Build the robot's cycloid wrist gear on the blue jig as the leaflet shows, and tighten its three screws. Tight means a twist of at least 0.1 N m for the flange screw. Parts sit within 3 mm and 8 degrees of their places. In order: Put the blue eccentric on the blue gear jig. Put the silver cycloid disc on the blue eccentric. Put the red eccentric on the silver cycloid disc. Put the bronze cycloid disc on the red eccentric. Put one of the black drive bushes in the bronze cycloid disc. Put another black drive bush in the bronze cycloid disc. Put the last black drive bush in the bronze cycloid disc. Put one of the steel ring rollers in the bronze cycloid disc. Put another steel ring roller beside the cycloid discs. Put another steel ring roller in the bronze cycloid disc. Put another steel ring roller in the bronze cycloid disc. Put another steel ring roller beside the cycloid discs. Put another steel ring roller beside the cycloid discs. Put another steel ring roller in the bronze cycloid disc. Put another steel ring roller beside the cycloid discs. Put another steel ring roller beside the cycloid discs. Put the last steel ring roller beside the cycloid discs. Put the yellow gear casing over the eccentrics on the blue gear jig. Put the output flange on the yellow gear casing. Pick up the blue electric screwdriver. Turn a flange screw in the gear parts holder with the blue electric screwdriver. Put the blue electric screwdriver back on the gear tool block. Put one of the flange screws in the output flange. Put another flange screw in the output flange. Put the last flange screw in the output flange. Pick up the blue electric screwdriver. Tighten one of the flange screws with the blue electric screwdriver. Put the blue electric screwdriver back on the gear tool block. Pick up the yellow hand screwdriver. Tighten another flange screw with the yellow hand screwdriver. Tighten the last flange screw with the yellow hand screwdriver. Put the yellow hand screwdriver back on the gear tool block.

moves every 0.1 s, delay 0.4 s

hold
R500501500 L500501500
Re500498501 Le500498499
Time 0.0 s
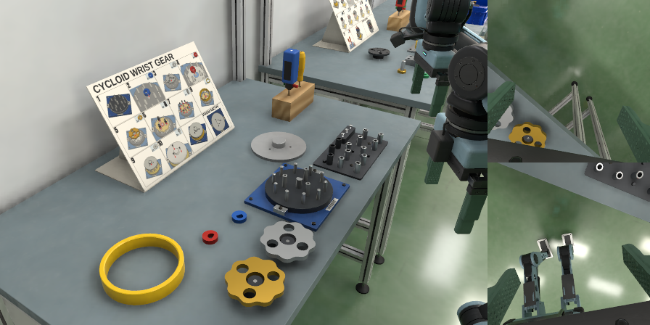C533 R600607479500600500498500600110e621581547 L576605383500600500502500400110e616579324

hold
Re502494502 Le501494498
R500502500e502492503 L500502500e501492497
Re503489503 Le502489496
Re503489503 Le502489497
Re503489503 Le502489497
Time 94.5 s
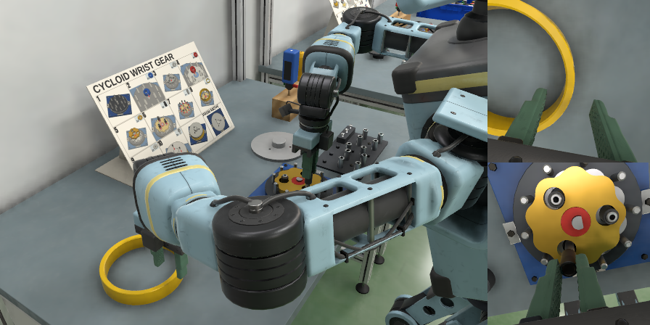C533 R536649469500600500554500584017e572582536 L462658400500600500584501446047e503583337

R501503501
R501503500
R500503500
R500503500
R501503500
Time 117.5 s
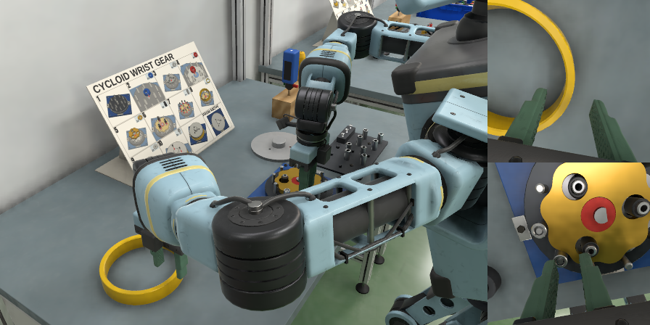C533 R536654465500600500554500584024e570582533 L462658399500600500584501446047e503583337

R525500536
R524499537
R524500537e536496528
R523501536
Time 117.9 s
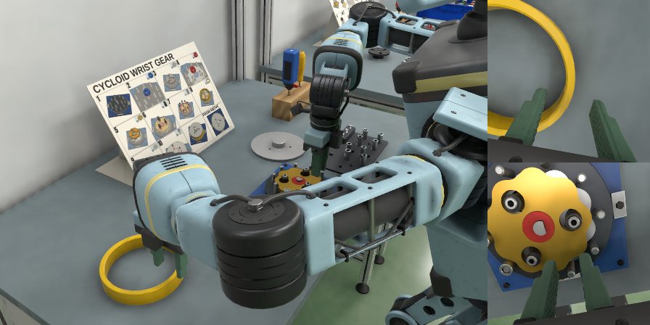C533 R546653480500600500554500584024e581580547 L462658400500600500584500446047e503583337

R523501535
R523501535
R524501536e544498518
R523502535
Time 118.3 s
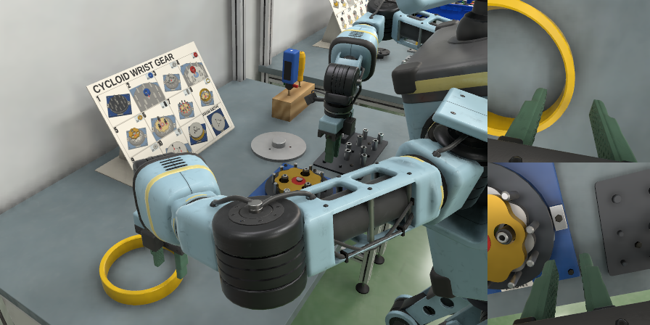C533 R556653496500600500554500584024e597579560 L462658400500600500584500446047e503584337

R520506530
R517512523
R509514514
R503515505
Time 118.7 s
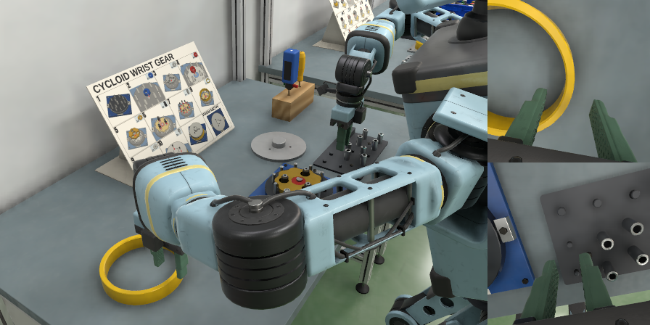C533 R566653512499600500554500584024e616579568 L462657400499600500584501446047e503583337

R500510501
R499504500
hold
hold
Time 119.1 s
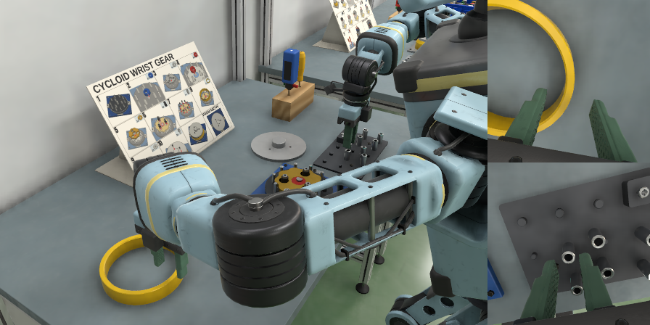C533 R571659519500600500553500585024e624583570 L462658400499600500584501446047e503583337

R500501500
R500503500
R501506499
R501508499
R500507499
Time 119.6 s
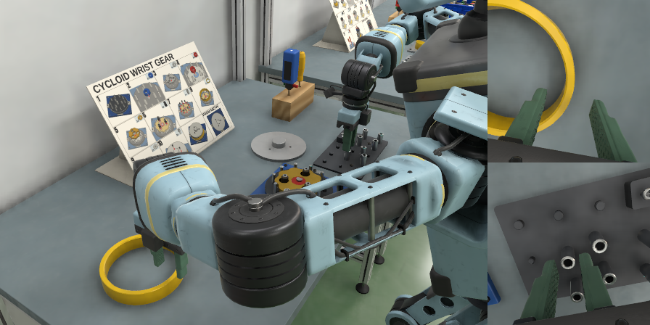C533 R571660519500600500554500584024e624583570 L462658400499600500584501446047e503583337

R500505499
hold
R500501500
hold
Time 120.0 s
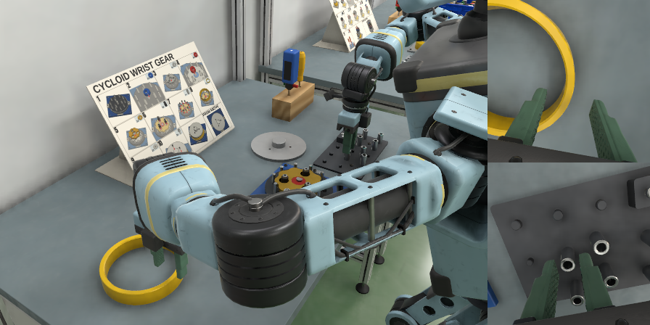C533 R571663518500600500554500584024e623585570 L462658400499600500584501446047e503583337

hold
R500500500500500500476
hold
hold
hold
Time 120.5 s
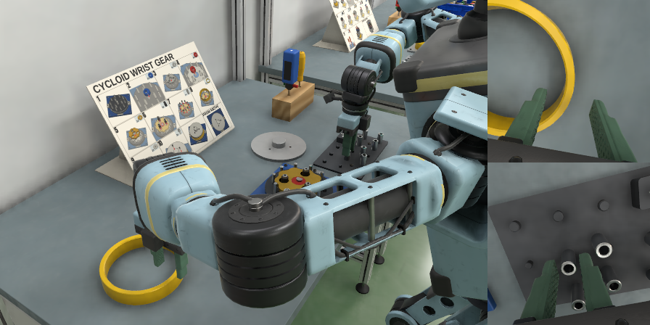C533 R571664518500600500554500584024e623585570 L462658400499600500584501446047e503583337

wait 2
R500492500
R500484500e502489501
R500475500
R499469498
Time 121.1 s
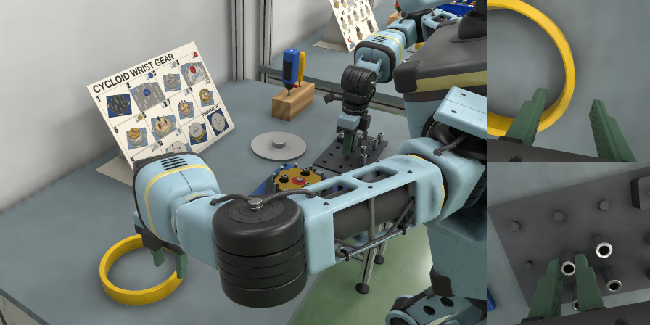C533 R571664518500600500554500584015e623585570 L462658400499600500584500446047e503583337

R491468492
R482475485
R472485477e462488488
R466494472
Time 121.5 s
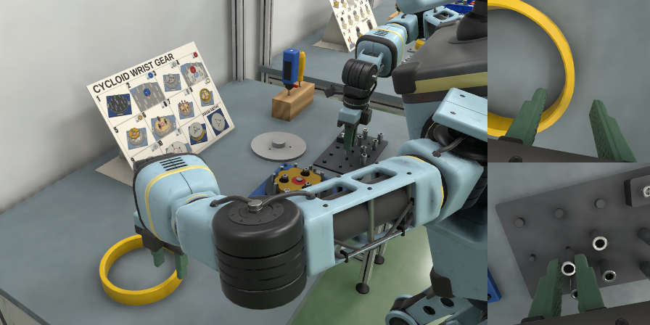C533 R571656518500600500554500584015e624580570 L462658400500600500584500446047e503583337

R464498470
R465501471
R465499472e460498478
R467499472
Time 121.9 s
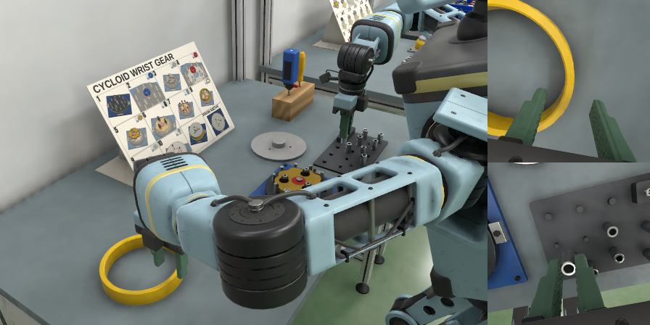C533 R562647510500600500554500584015e610575565 L462657400499600500584501446047e503583337

R468499471
R467499471
R467500471
R466500472e471501470
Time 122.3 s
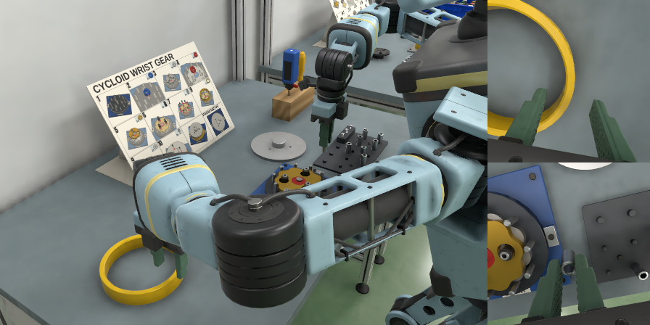C533 R547647498500600500554500584015e591575555 L462658400500600500584500446047e503583337

R466499472
R467499472
R471501474
R475504478
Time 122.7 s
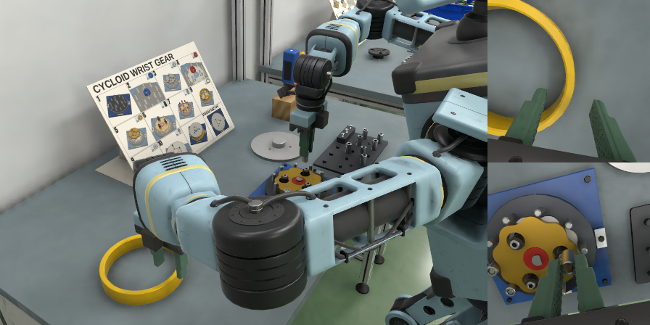C533 R533646485501600500554500584015e578576543 L462658400499600500584500446047e503583337

R485510487
R495513495
R499509500
hold
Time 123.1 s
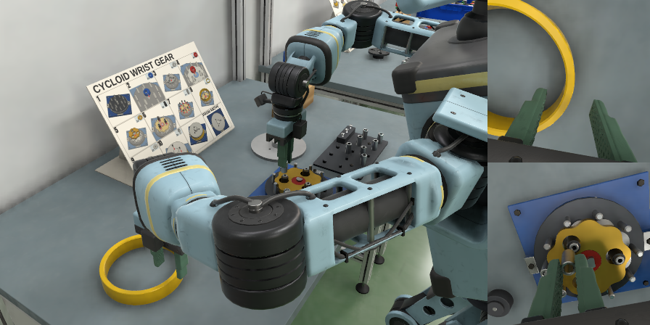C533 R519646473500600500554500584015e568578529 L462658399500600500584500446047e503583337

hold
hold
R501500500
hold
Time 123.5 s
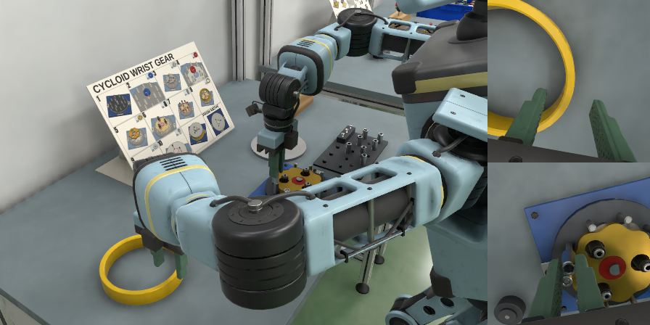C533 R517651471500600500554500584015e567581527 L462658400499600500584500446047e503583337

R501501500
R500502500
R500503500
R500503500
R500502500
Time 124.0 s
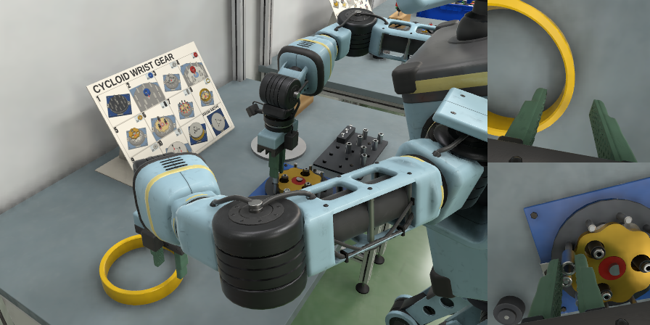C533 R517651471500600500554500584015e567581528 L462658400499600500584501446047e503583337

R500502500
R501504500
R501505499
R501504499
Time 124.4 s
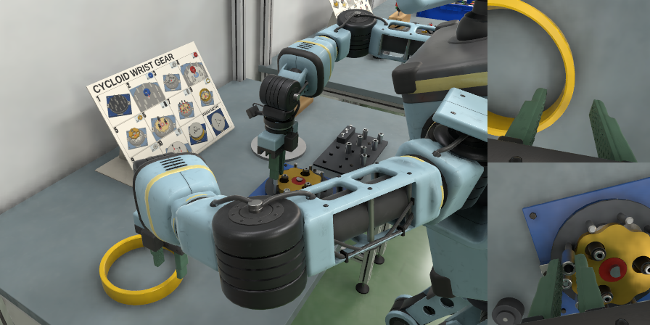C533 R517652471500600500554500584015e567581528 L462658400500600500584500446047e503583337

R501504499
R501505500
R501505500
R501505500
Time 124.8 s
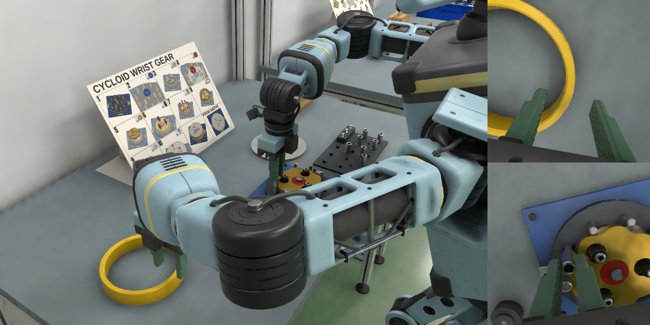C533 R517653471500600500554500584015e567582528 L462658400500600500584500446047e503583337

R501505500
R501505500
R501504500
R501504500
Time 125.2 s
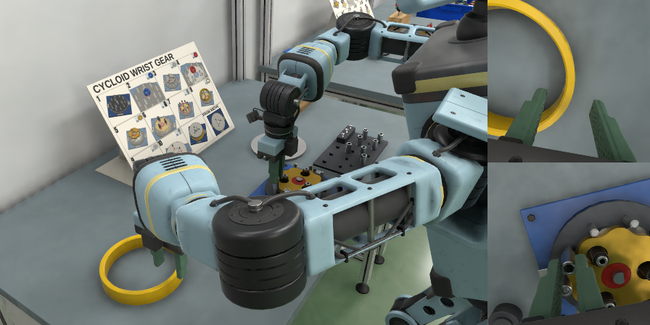C533 R517655471499600500554500584015e567583527 L462658400500600500584500446047e503583337

R501505499
R501505499
R501505500
R501504500
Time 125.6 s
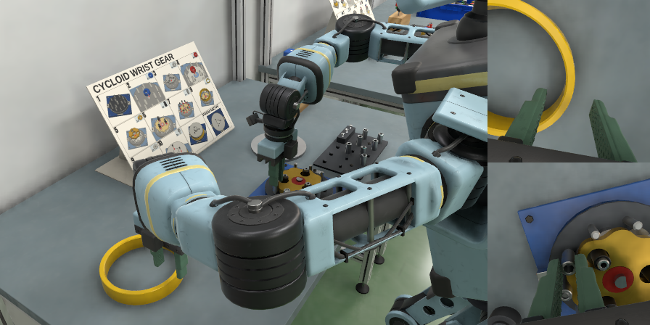C533 R517657471500600500554500584015e567584527 L462658400500600500584500446047e503583337

hold
hold
R500500500500500500500
hold
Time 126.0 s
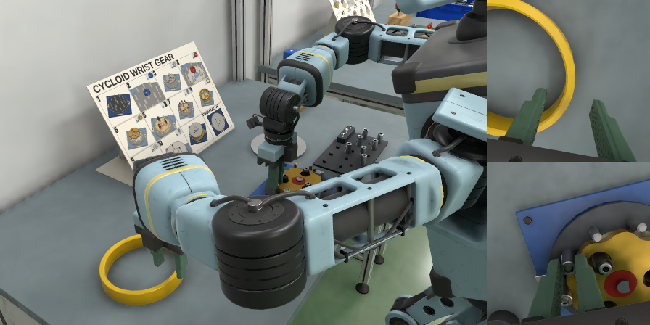C533 R517659471500600500554500584015e566585527 L462658400499600500584501446047e503583337

hold
hold
R500500500500500500515
R500500500500500500509
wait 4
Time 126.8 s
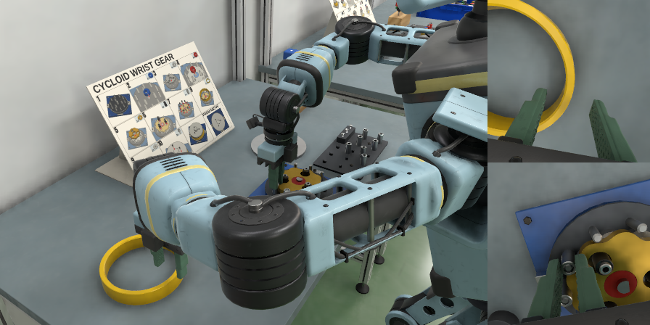C533 R517659471500600500554500584029e566585527 L462658400500600500584500446047e503583337

R500498500
R501492500
R505487502
R514486508
R523489515500500499500
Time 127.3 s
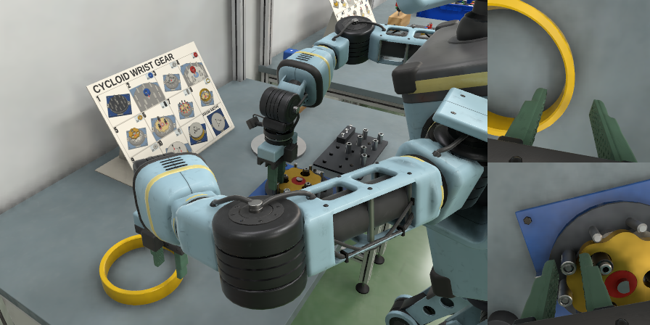C533 R517659471500600500554500584024e566585527 L462658400499600500584501446047e503583337

R530494520
R534499522
R536501523
R536501522
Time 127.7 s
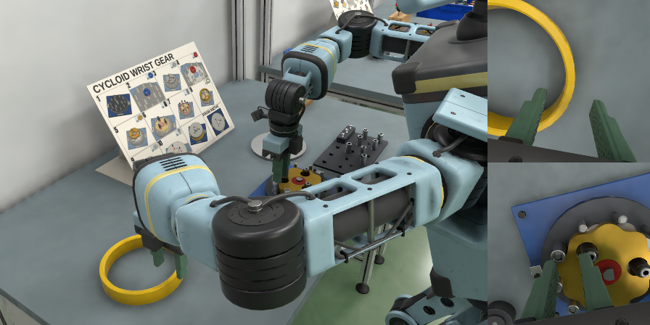C533 R523654474500600500553500584024e570582533 L462658399500600500584501446047e503583337

R535501522
R535501522e528495525
R535500522
R534500522
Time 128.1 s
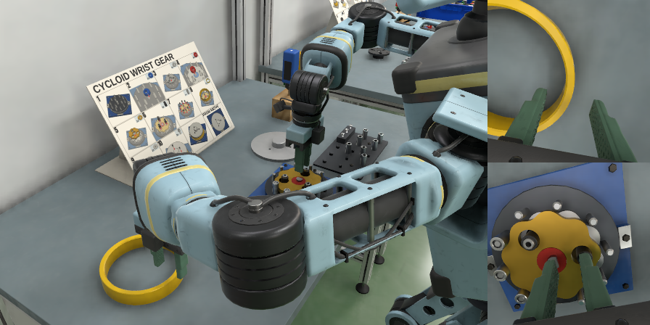C533 R538653484500600500554500584024e580580546 L462658400500600500584501446047e503583337

R535501522
R535500521
R536500521e537497520
R536500522
